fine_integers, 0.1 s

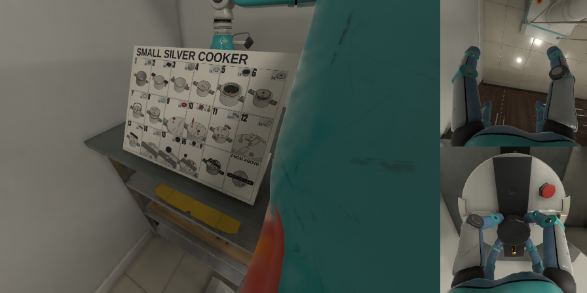R 402 -580 163, 0 0 -100, 64 77 0, 49, tips 0 -31 123, 31 0 123, 0 31 123, -31 0 123. L 302 298 148, 0 0 -100, -50 -87 0, 126, tips 0 73 123, 73 0 123, 0 -73 123, -73 0 123. Base. Head -60 38. Camera 119 -75 295, 39 -68 -62, -87 -50 0
40246,-58032,16290,-10633,-29555,14,4879,0,-3124,12277,3125,0,12283,0,3095,12302,-3075,0,12289,30157,29754,14807,-30327,8112,9,12610,0,7271,12312,7278,0,12309,0,-7279,12308,-7277,0,12310,0,0,0,-10463,6624

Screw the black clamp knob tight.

40303,-58030,15989,-10637,-29552,19,3218,0,-1559,11693,794,0,11376,0,747,11319,-752,0,11382,30132,29751,14818,-30327,8113,12,12610,0,7274,12311,7281,0,12308,0,-7281,12308,-7279,0,12308,1,0,5,-10435,6627
